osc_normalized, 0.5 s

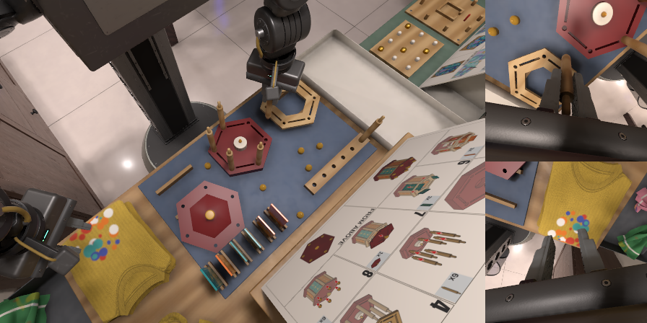R 441 -380 241, 0 0 -100, 57 -82 0, 31. L 432 108 176, 0 0 -100, -89 -45 0, 15. Base. Camera 666 -186 703, -28 23 -93, 67 74 -1

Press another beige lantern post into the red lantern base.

[0.000, 0.000, 0.000, 0.000, 0.000, 0.000, 0.43, -0.249, -0.165, -0.055, -0.008, -0.001, -0.422, 1.00, 0.000, 0.000, 0.000]
